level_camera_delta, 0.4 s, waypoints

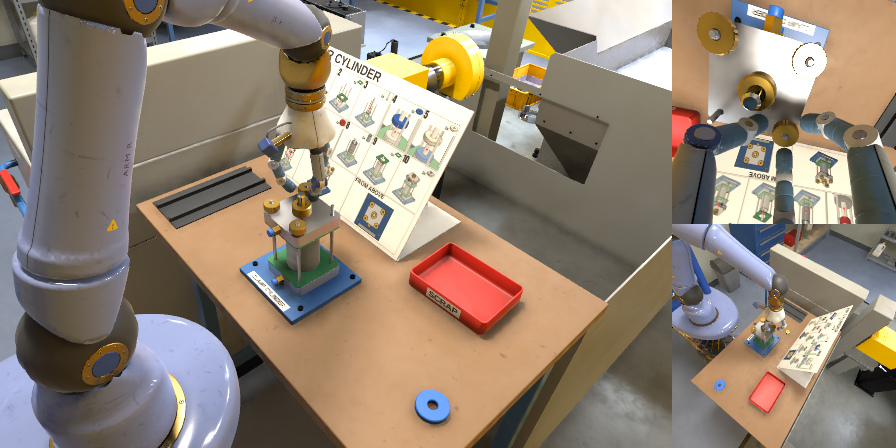R -36 480 684, 0 100 0, -43 0 90, 36, tips 0 -26 147, 23 13 147, -22 13 147. Base. Camera 646, 2 64 77, 100 -3 0

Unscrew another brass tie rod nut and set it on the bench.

R500500500500500500490t500505500i496498500m504498500 B500500500
